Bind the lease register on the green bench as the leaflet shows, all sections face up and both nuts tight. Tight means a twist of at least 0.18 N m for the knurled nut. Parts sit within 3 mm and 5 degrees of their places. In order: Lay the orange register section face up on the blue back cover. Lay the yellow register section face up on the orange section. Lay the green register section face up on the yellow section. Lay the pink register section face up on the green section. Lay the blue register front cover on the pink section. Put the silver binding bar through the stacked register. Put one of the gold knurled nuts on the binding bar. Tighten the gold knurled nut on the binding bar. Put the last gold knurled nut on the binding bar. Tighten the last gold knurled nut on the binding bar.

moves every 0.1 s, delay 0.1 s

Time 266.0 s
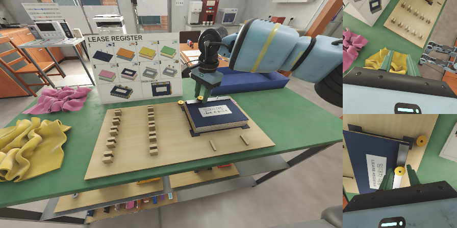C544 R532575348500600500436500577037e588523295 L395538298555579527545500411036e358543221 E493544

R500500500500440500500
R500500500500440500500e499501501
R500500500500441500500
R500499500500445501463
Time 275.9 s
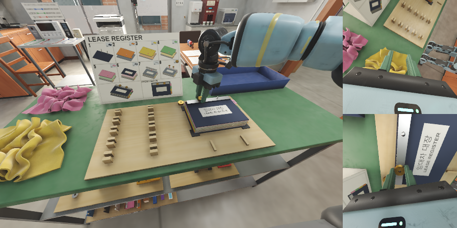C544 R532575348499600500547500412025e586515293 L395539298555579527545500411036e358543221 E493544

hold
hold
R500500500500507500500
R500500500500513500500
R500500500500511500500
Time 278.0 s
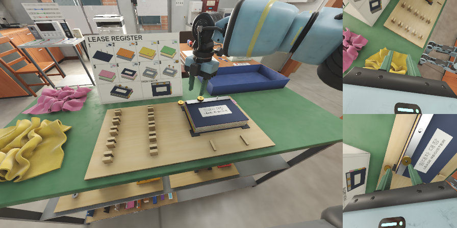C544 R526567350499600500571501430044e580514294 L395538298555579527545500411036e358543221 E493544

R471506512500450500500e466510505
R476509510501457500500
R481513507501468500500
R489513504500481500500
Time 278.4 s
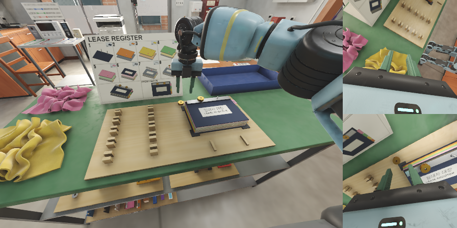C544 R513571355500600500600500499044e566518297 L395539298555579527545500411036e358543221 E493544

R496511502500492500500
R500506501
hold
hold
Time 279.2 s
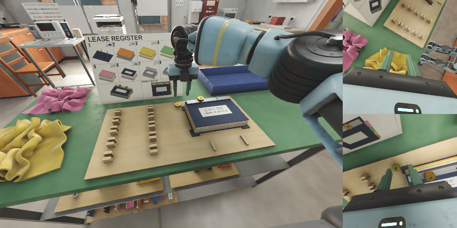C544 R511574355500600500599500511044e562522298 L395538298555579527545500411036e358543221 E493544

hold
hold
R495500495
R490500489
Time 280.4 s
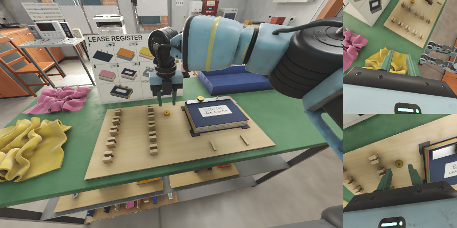C544 R495574338500600500599500511044e560518297 L395539298555579527545500411036e358543221 E493544

R500500500
hold
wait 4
R500506500
R500513500
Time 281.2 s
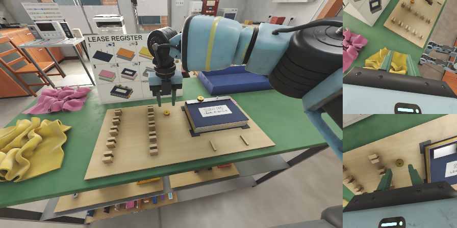C544 R495574338500600500599500511044e560518297 L395539298555579527545500411036e358543221 E493544

R500522500
R500527500
R500524500
R500516499
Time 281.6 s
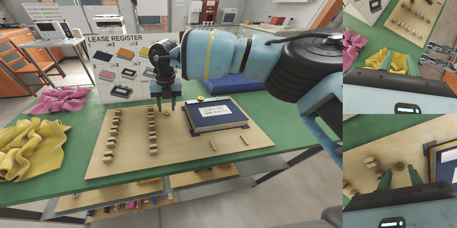C544 R495583338500600500599500511044e561522298 L395539298555579527545500411036e358543221 E493544

R500508500
hold
hold
R500500500500500500460
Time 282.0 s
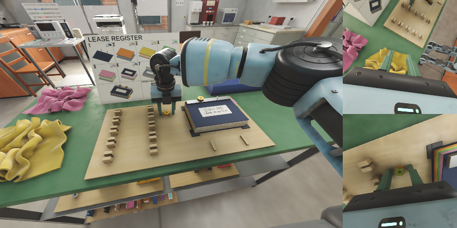C544 R495587338500600500599500511044e561524298 L395538298555579527545500411036e358543221 E493544

R500500500500500500460
R500500500500500500461
hold
R500498500
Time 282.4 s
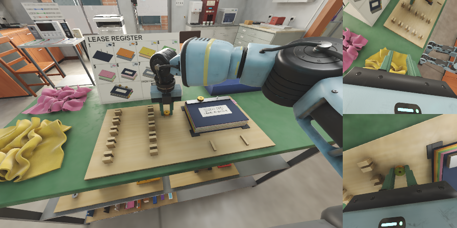C544 R495587338500600500599500511027e561524298 L395538298555579527545500411036e358543221 E493544

R500492500
R500483500
R505473501
R512467503e508481495
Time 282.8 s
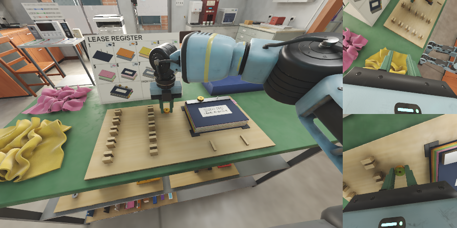C544 R495582338500600500599500511027e561523298 L395539298555579527545500411036e358543221 E493544

R525472506500501500500
R538481509500502500500
R548490511500503500500
R553494513500503500500
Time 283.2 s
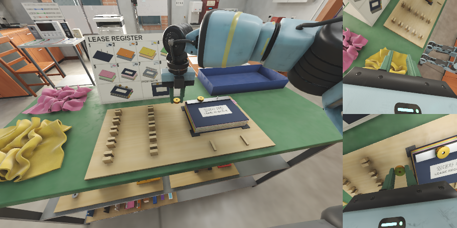C544 R508572341500600500600500509027e569516296 L395539298555579527545500411036e358543221 E493544

R554495513500503500500
R554495513499503500500
R554495513499503499500
R553496513500503499500e529499490
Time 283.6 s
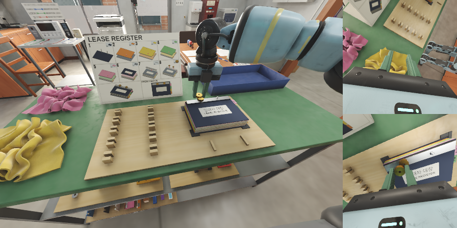C544 R529570346500600500600500505027e586516293 L395538298555579527545500411036e358543221 E493544

R546499511500502500500e524499491
R536502509500502500500
R522504506
R510504503
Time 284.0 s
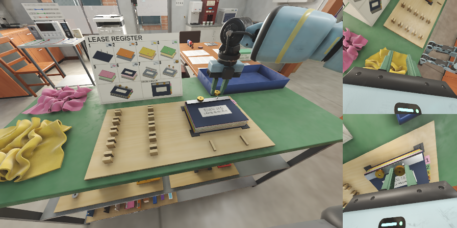C544 R549570351500600500600500501027e596517290 L395539298555579527545500411036e358543221 E493544

hold
R501501500
hold
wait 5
R500502499
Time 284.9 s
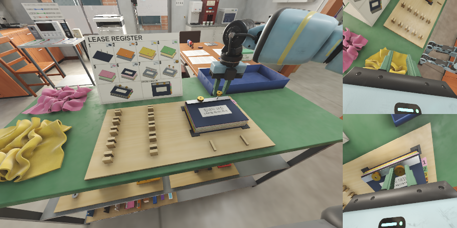C544 R551571352500600500600500501027e598518290 L395539298555579527545500411036e358543221 E493544

R500504499
R500505499
R500505500
R500505500
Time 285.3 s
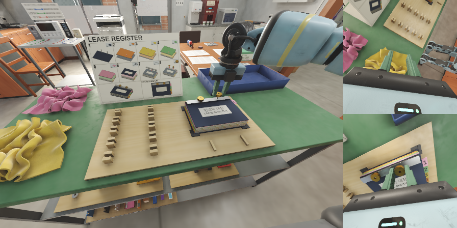C544 R551572351500600500600500501027e598518290 L395539298555579527545500411036e358543221 E493544

R500505500
R500505500
R500503500
hold
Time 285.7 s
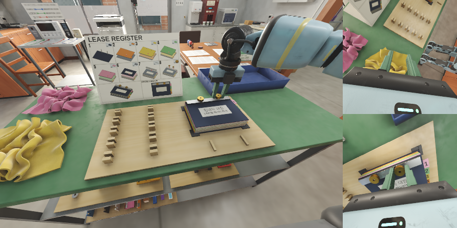C544 R552575351500600500600500501027e598519290 L395539298555579527545500411036e358543221 E493544

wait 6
R499500499500522500500
R499500499500544500500
R499500499500552500500
R500500499500553500500
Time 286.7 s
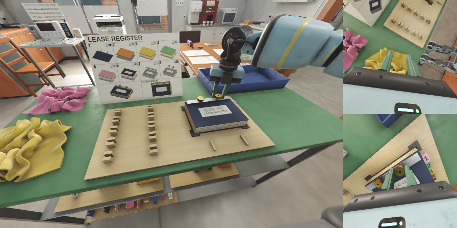C544 R551575351500600500598500479027e598519290 L395539298555579527545500411036e358543221 E493544

R499500499500554499500e497493499
R499500499500554499500
R499500499500553499500
R499500499500553500500
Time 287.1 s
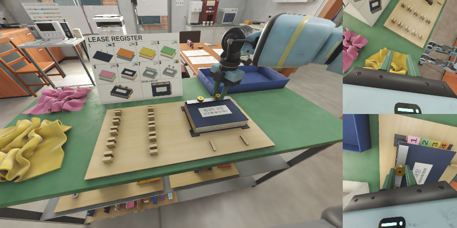C544 R551575351500600500545500411027e598517289 L395539298555579527545500411036e358543221 E493544

R499500499500554500500e497492498
R500500499500550500514
R500500499500532500510
hold
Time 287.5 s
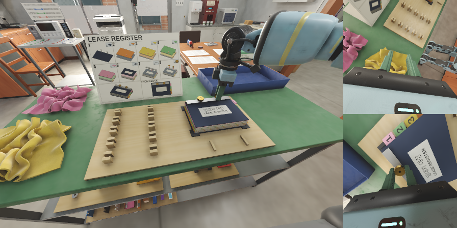C544 R551574351500600500478500402027e597514289 L395539298555579527545500411036e358543221 E493544

hold
hold
hold
R500500501500475500500
R500500500500450500500
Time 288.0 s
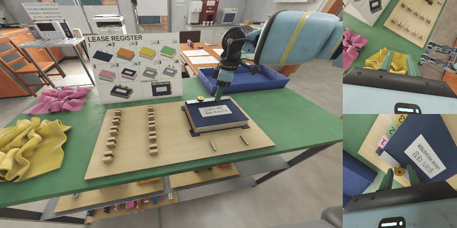C544 R551574351500600500460500408037e597514288 L395538298555579527545500411036e358543221 E493544

R500500500500441500500
R500500500500441500500e502505501
R500500501500441500500
R500500500499440500500
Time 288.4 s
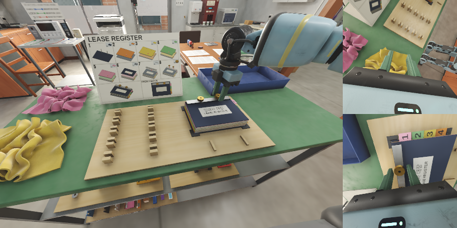C544 R551574351500600500539500408037e598516289 L395539298555579527545500411036e358543221 E493544

R500501500499440500500
R500500500500440501500e502503500
R500500500500441501500
R500499500500441500500
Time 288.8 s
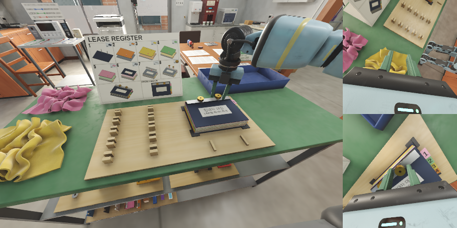C544 R551575351500600500596500473037e598519290 L395539298555579527545500411036e358543221 E493544

R500500500500440500500
R500500500500440501500
R500500500500440501500e501503501
R500500500500441500500
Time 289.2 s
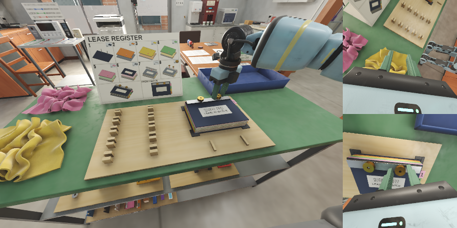C544 R551574351500600500587500549037e599522290 L395539298555579527545500411036e358543221 E493544

R500500500500441500500
R500501500499440500500
R500500500499440501500
R500500500500440501500e501502500
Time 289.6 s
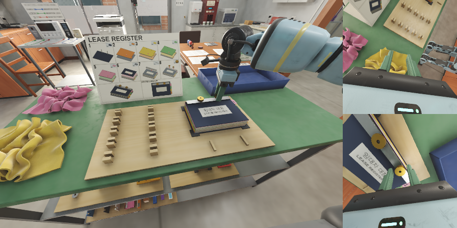C544 R551575351500600500505500600037e599524291 L395539298555579527545500411036e358543221 E493544

R500500500500440500500
R499499500500440500500
R499500500500442500500
R501500500500443500500e501502500
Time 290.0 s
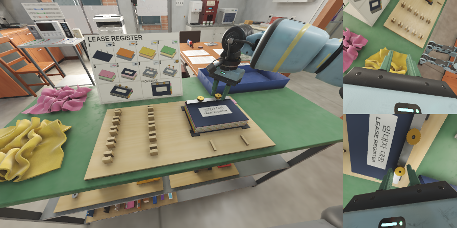C544 R551574351500600500425500566037e599525291 L395538297555579527545500411036e358543221 E493544

R500500500500443500500
R500500500499445501463
R500501500499462500500
hold
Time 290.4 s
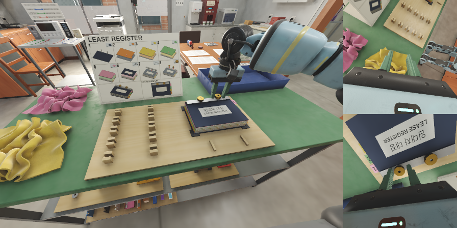C544 R551574351500600500401500488031e600527291 L395539298555579527545500411036e358543221 E493544

R499500500500497500500
hold
hold
R499500500501525500500
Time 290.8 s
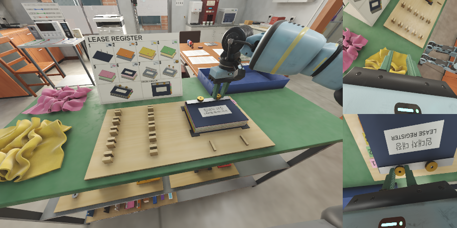C544 R552574351500600500403500474026e599527291 L395539298555579527545500411036e358543221 E493544

R499500500501550500500e500494499
R499500500500559500500
R499500500500559500500
R499500500500559500500
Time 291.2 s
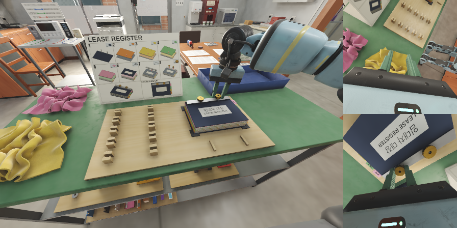C544 R551575351500600500405500532025e599526291 L395539298555579527545500411036e358543221 E493544

R500500500500560500500e500496499
R500500500500560499500
R500500500500560499500
R499500500500559499500e498493499
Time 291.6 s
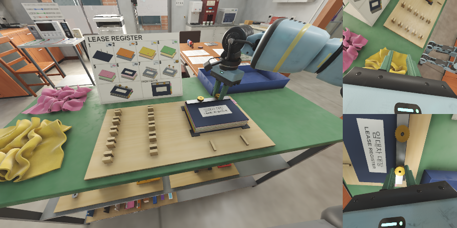C544 R551574351500600500455500589025e599524291 L395539298555579527545500411036e358543221 E493544

R500500500500559499500
R500500500500559499500
R500500499500560499500
R500500499500560499500
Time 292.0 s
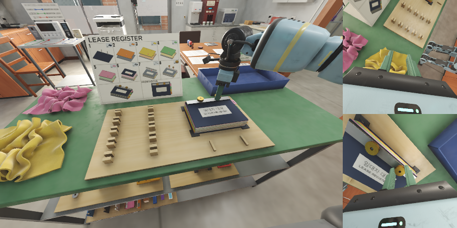C544 R551575351500600500551500586025e599523291 L395539298555579527545500411036e358543221 E493544

R500500499500560500500e499494499
R500500499500559499500
R499500499500559499500
R499500499500560499500e498494499
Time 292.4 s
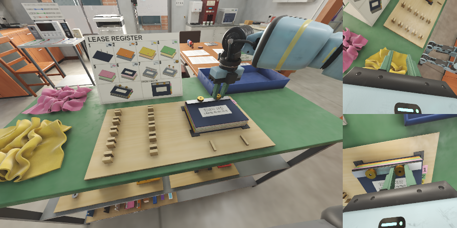C544 R552574351500600500599500514025e599520290 L395539298555579527545500411036e358543221 E493544

R499500499500559499500
R500500499500559499500
R500500499500559499500e496491499
R499500499500560499500
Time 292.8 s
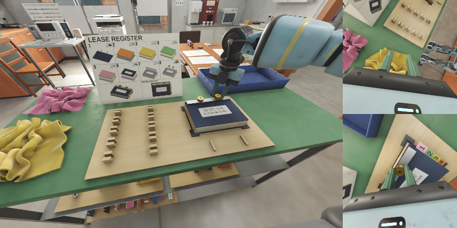C544 R551575351500600500580501440025e598519290 L395539298555579527545500411036e358543221 E493544

R499500499499560499500
R499500499499559500500
R499500499500555500514
R499500499499535500512
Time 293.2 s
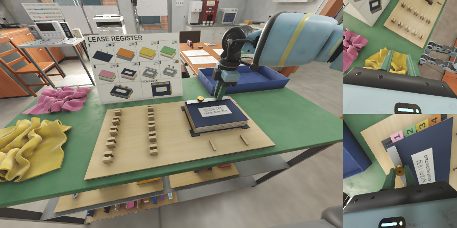C544 R551575351500600501493501400025e597515289 L395539298555579527545500411036e358543221 E493544

R500500500
R501500501500502500500
hold
hold
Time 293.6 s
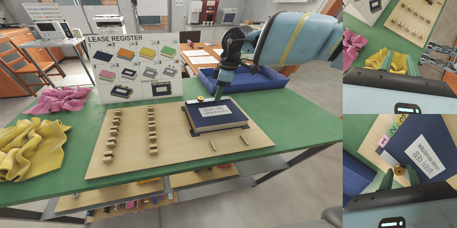C544 R551575351500600500462500407037e597514289 L395539298555579527545500411036e358543221 E493544

hold
R500500500500475500500e499500501
R500500500500450500500
R500500500500441500500
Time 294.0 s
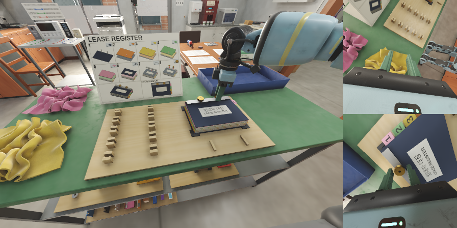C544 R551575351500600500487500401037e597514289 L395539298555579527545500411036e358543221 E493544

R500501500500440500500
R500500500500440500500
R500500500500440500500e501504501
R500500500500440500500
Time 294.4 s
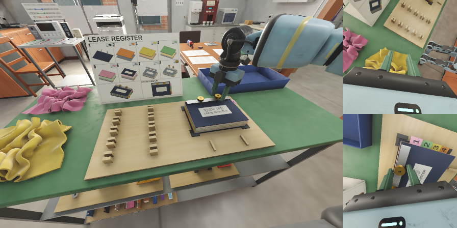C544 R551575351500600500569500428037e598518290 L395539298555579527545500411036e358543221 E493544

R500500500499440500500
R500500500499440500500
R500500500500441501500
R500500500500441501500e502503500
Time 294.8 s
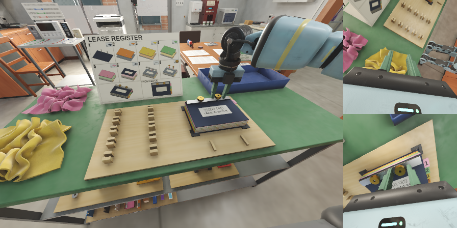C544 R551574351500600500600500509037e598520290 L395538298555579527545500411036e358543221 E493544

R500501500500441500500
R500500500500440500500
R500500500500440501500
R500500500500440501500e502504500
